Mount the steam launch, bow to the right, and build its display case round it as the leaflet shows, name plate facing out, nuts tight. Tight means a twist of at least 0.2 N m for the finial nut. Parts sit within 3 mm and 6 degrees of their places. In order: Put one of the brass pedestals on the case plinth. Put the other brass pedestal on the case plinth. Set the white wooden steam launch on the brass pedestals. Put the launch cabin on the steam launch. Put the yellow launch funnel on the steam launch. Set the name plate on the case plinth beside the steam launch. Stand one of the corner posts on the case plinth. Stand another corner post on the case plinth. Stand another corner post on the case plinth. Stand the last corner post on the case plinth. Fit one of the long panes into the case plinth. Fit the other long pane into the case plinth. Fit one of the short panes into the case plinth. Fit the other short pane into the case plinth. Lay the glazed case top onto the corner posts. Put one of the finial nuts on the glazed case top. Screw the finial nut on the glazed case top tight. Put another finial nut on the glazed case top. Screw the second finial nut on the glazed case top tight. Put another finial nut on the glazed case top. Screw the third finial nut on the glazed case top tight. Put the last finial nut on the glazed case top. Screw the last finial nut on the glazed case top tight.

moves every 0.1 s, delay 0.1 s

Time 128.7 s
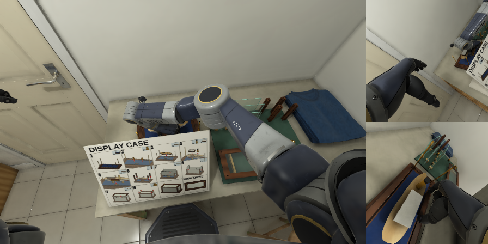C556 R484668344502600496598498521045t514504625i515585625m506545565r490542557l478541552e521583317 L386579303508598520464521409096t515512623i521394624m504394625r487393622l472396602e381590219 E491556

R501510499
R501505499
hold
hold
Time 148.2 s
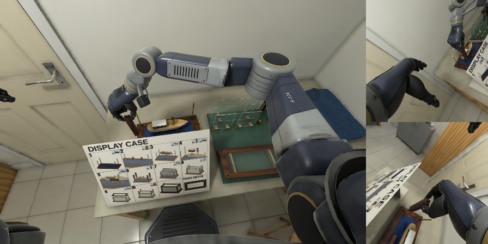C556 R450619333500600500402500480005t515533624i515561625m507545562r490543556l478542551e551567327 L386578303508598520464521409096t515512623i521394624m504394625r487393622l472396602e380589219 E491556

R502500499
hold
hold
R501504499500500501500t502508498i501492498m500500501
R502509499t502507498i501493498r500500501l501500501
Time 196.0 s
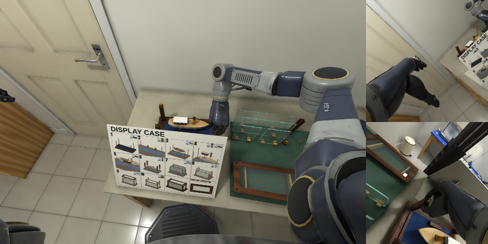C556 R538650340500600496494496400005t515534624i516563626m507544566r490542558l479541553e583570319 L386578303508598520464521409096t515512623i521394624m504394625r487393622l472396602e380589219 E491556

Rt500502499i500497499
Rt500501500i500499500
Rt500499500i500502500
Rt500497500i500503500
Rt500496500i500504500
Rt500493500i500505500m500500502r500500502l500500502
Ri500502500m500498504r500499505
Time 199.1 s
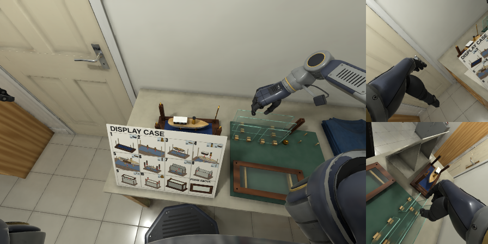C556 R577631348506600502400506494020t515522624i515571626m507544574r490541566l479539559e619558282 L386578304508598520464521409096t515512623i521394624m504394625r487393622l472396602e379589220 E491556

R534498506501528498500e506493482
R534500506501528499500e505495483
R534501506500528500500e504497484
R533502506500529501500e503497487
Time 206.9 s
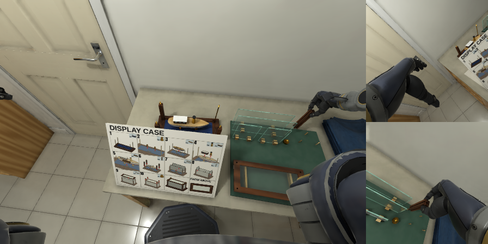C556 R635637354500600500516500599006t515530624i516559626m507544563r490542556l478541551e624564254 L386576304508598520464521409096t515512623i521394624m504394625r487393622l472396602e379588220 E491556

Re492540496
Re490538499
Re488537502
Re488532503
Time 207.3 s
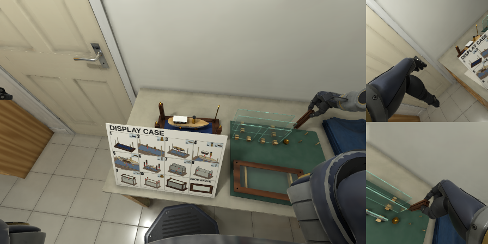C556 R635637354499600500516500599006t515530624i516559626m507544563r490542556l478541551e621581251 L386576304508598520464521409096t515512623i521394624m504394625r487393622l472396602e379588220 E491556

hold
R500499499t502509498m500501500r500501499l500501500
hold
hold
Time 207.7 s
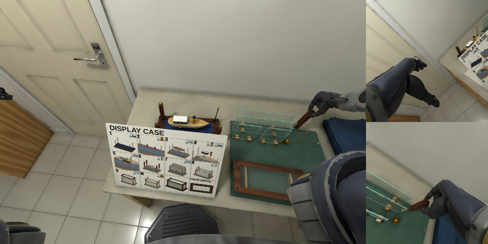C556 R635637354500600500516500599006t515530624i516559626m507544563r490542556l478541551e618589252 L386576304508598520464521409096t515512623i521394624m504394625r487393622l472396602e379588220 E491556

R500492499
R499483498
R497471497500500499500
R493460498
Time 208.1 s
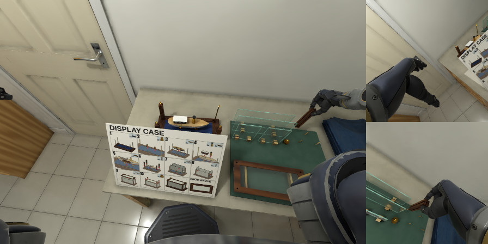C556 R635633354500600500516500599006t516531624i516559626m507545563r490543556l478542551e618588252 L386576304508598520464521409096t515512623i521394624m504394625r487393622l472396602e379588220 E491556

R484455499501499499500
R475455501501499499500
R466461504501499498500e506481506
R458469508501498498500e505482510
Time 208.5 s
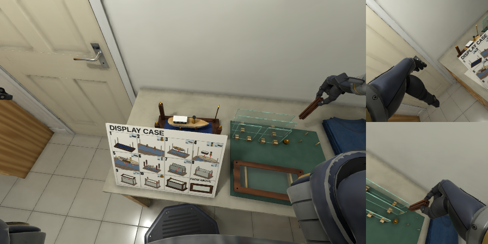C556 R628615354502600501515499599006t516531624i516559626m507545563r490543556l478542551e621581252 L386576304508598520464521409096t515512623i521394624m504394625r487393622l472396602e379588220 E491556

R452478509501498498500e503487515
R449484510e502490519
R446490510e500493525
R446493509500499500500e498493529
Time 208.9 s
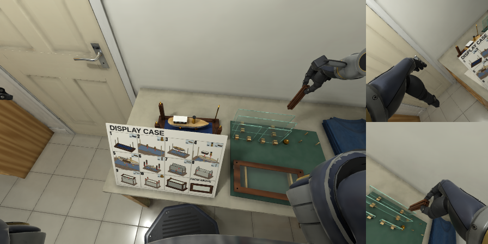C556 R608604358505600503513497599006t516531624i516559626m507545563r490543556l478542551e623574258 L386576304508598520464521409096t515512623i521394624m504394625r487393622l472396602e379588220 E491556

R446496508e497494530
R445499508500499501500e494494534
R445500507500498502500e490496537
R446500507e488497538
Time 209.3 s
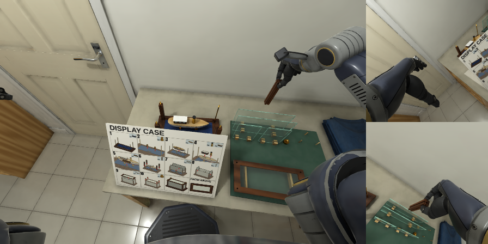C556 R583602362505600503512497599006t516531624i516559626m507545563r490543556l478542551e621571271 L386576304508598520464521409096t515512623i521394624m504394625r487393622l472396602e379588220 E491556

R446502506499499502500e485496540
R446504505499499502500e481499540
R448506505499499502500e479500538
R452507505500499502500e477501535
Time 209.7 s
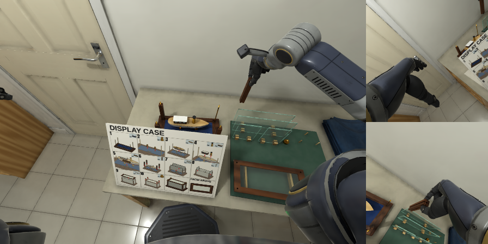C556 R559604365502600502510498600006t516531624i516559626m507545563r490543556l478542551e614570288 L386576304508598520464521409096t515512623i521394624m504394625r487393622l472396602e379588220 E491556

R463509504500499501500e480503527
R475512502500499501500e487505516
R487511501
R496507499t500508498
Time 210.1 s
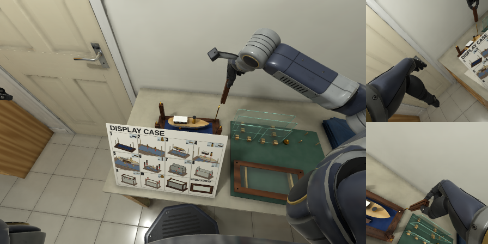C556 R543607367501600501508499600006t516531624i516559626m507545563r490543556l478542551e607571300 L386576304508598520464521409096t515512623i521394624m504394625r487393622l472396602e379588220 E491556

R500503499
R501501499
hold
hold
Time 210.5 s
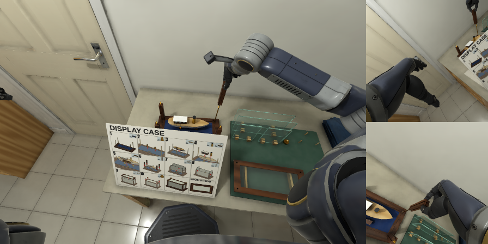C556 R540610368500600501508499600006t515531624i516559626m507545563r490543556l478542551e605573301 L386576304508598520464521409096t515512623i521394624m504394625r487393622l472396602e379588220 E491556

hold
hold
R501501498500499500500
hold
R501501498
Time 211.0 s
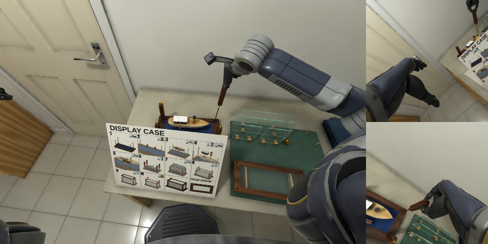C556 R540611368500600501508499600006t515531624i516559626m507545563r490543556l478542551e606573300 L386576304508598520464521409096t515512623i521394624m504394625r487393622l472396602e379588220 E491556

R501501498
R501501498500499500500
R501501499
hold
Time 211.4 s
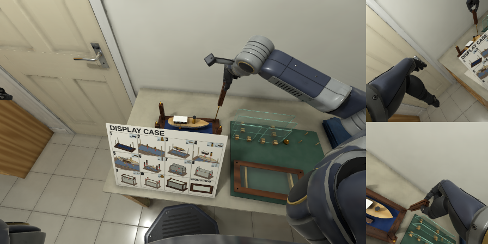C556 R540611367500600501506499600006t515531624i516559626m507545563r490543556l478542551e606573300 L386576304508598520464521409096t515512623i521394624m504394625r487393622l472396602e379588220 E491556

hold
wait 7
R501500500
hold
hold
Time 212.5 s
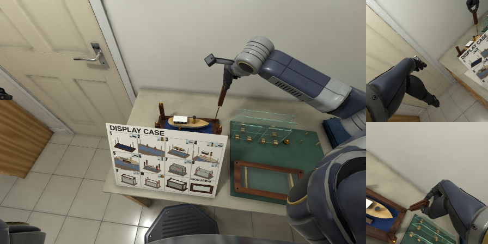C556 R540612368500600501507499600006t515531624i516559626m507545563r490543556l478542551e606573300 L386576304508598520464521409096t515512623i521394624m504394625r487393622l472396602e379588220 E491556

hold
R501501498
R501503498
R501504499
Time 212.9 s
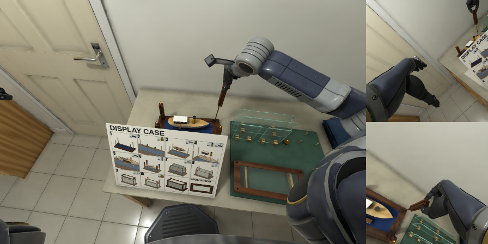C556 R540612367500600501506499600006t515531624i516559626m507545563r490543556l478542551e606574300 L386576304508598520464521409096t515512623i521394624m504394625r487393622l472396602e379588220 E491556

R501503500
R501503500
R500503500
R500503501
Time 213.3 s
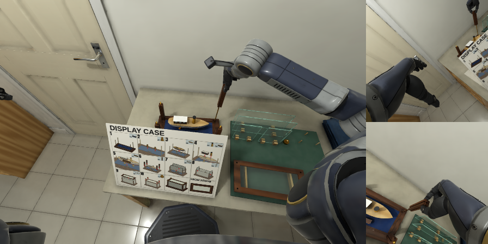C556 R541614368500600501506499600006t515531624i516559626m507545563r490543556l478542551e606575300 L386576304508598520464521409096t515512623i521394624m504394625r487393622l472396602e379588220 E491556

R501503502
R501503502
R501502501
R501502500501500500500
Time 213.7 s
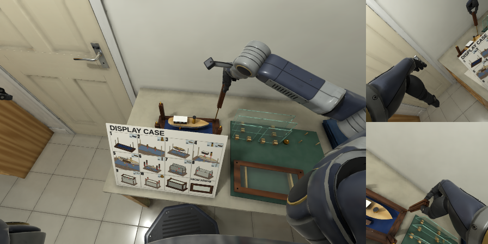C556 R541615369500600501506499600006t515531624i516559626m507545563r490543556l478542551e605575300 L386576304508598520464521409096t515512623i521394624m504394625r487393622l472396602e379588220 E491556

R501503499
R500503498
R500503496
R501502497
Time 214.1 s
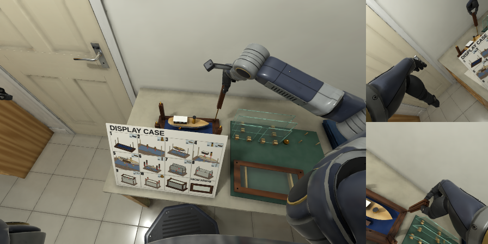C556 R540617369500600502506498600006t515531624i516559626m507545563r490543556l478542551e605576299 L386576304508598520464521409096t515512623i521394624m504394625r487393622l472396602e379588220 E491556

hold
R501500499
hold
R500500499
R500504499t500507498i501492497
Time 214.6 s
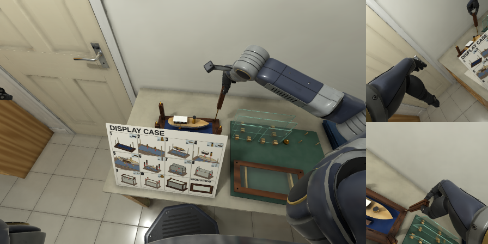C556 R541618368500600502506498600006t515531624i516559626m507545563r490543556l478542551e606577299 L386576304508598520464521409096t515512623i521394624m504394625r487393622l472396602e379588220 E491556

R501510498m500500501r500500501e500502499
R501518498t501506499i501493498l501499501
R500524498501501500500m500499502r500500501
R500530498502501499500r500500501
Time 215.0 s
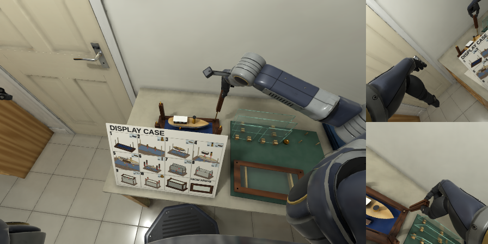C556 R540624368500600502507498600007t515530624i516559626m507545564r490543557l478541551e606579298 L386576304508598520464521409096t515512623i521394624m504394625r487393622l472396602e379588220 E491556

R500533497502500499500l500500501e498516494
R500533497502500500500r500500501e498515493
R501531498m499500501e497516493
R501526498e496514495
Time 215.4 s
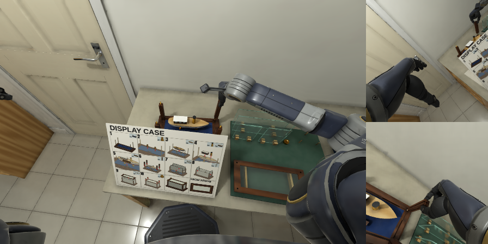C556 R540638367501600504507496600006t515530625i516559626m507544565r490542558l478541552e605586296 L386576304508598520464521409096t515512623i521394624m504394625r487393622l472396602e379588220 E491556

R500520498501500500500e497509497
R500512498e498506498
R501506498
R501502499500496500500
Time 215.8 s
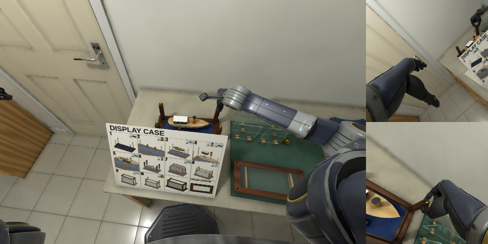C556 R540646367501600505507495600006t515531625i516559626m506544566r490542558l478541553e604591294 L386576304508598520464521409096t515512623i521394624m504394625r487393622l472396602e379588220 E491556

R500501499500493500500
R501500498500491500500
R501500498500493500500
R501500499500503500500
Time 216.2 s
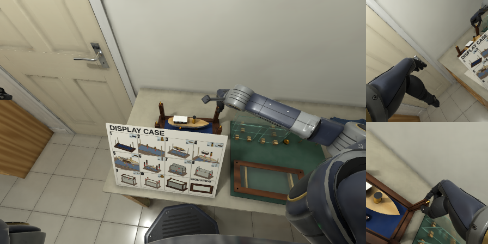C556 R540647367501600505497495600006t516531625i516560626m506544566r490542558l478541553e605590292 L386576304508598520464521409096t515512623i521394624m504394625r487393622l472396602e379588220 E491556

R500501499500513500500
R500501499501517500500
R500500499500515500500e489507508
R501501499500503500500
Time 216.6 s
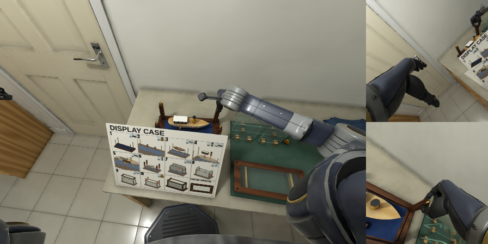C556 R540647367501600505515495599006t515531624i516560626m506544566r490542558l478541553e602593294 L386576304508598520464521409096t515512623i521394624m504394625r487393622l472396602e379588220 E491556

R501501499500489500500
R501501498500483500500
R501501498500485500500
R501501499500497500500
